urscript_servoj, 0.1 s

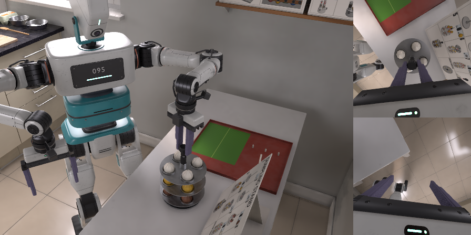R joints 111 56 -115 116 -82 79 -124, 408 -251 938, 0 0 -100, 1 -100 0, 128. L joints 98 37 -86 87 -84 99 158, 509 192 1018, 0 0 -100, 96 30 0, 34. Torso joints 366. Base. Camera 1292 -236 1758, -74 37 -56, 44 90 2
servoj([1.9434, 0.9704, -1.9993, 2.0171, -1.4294, 1.3784, -2.1617]) # right
rq_move(0) # right
servoj([1.7139, 0.6401, -1.5068, 1.5211, -1.4610, 1.7244, 2.7642]) # left
rq_move(187) # left
set_torso([0.366])
set_base([0.000, 0.000, 0.0000])

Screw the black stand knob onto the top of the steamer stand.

servoj([1.7107, 0.6418, -1.5079, 1.5273, -1.4628, 1.7211, 2.7682]) # left
rq_move(193) # left
